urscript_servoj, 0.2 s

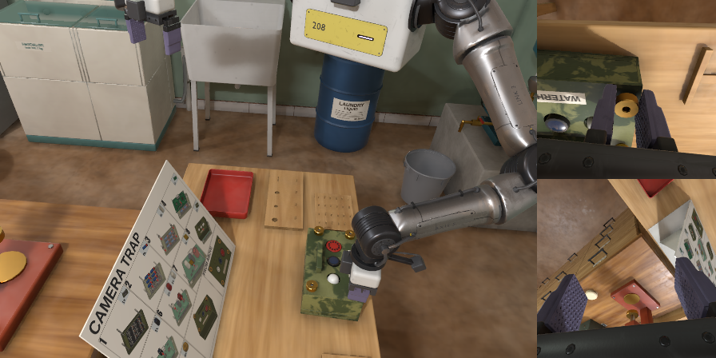R joints 68 59 -48 124 94 -115 62, 410 -299 472, 0 0 -100, 0 100 0, 94. L joints 39 46 -67 96 55 -78 -23, 459 272 94, 0 0 -100, 94 34 0, 24. Torso joints 505. Base. Camera 1013 372 803, -67 -40 -63, -55 84 4
servoj([1.1951, 1.0352, -0.8411, 2.1724, 1.6401, -2.0086, 1.0821]) # right
rq_move(0) # right
servoj([0.6810, 0.8072, -1.1715, 1.6830, 0.9584, -1.3560, -0.4094]) # left
rq_move(191) # left
set_torso([0.505])
set_base([0.000, 0.000, 0.0000])

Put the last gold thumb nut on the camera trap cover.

servoj([0.7417, 0.8223, -1.2607, 1.6819, 0.9918, -1.3164, -0.9226]) # left
rq_move(212) # left
set_base([0.000, 0.000, 0.0003])
